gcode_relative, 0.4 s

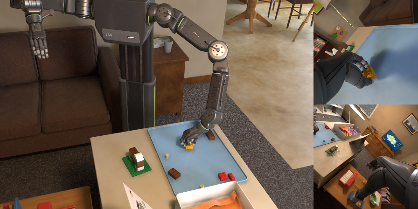R 441 -225 478, 0 0 -100, 79 61 0, 81, tips 13 -10 103, 18 89 104, 3 90 105, -11 90 102, -24 88 86. L 351 416 32, 0 1 -100, -28 96 1, 26, tips 13 -20 104, 20 -59 105, 5 -59 105, -8 -34 48, -17 -32 45. Base. Camera 1500 554 1054, -80 -21 -57, -26 96 1

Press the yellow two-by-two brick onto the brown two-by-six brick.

T1 G91 G1 X-0.4 Y0.1 Z0.2
T2 G91 G1 X31.6 Y-53.1 Z37.3 A-0.3 B0.2 C6.0 S10.7
